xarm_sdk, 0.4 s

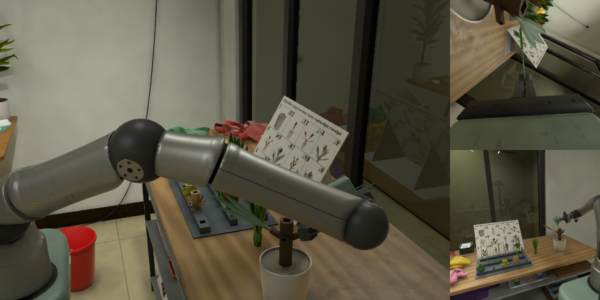R 692 -163 257, 36 89 -29, -36 42 83, 1. Base. Camera 230 -918 703, 26 89 -37, 96 -29 -2
arm.set_servo_cartesian([692.0, -163.4, 257.0, 109.3, 27.9, 167.4])
arm.set_gripper_position(11)
base.move(0.0, 0.0, 0.0)

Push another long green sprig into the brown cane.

arm.set_servo_cartesian([699.7, -189.3, 235.5, 98.1, 30.9, 162.8])
arm.set_gripper_position(0)
base.move(0.0, -0.2, 0.0)
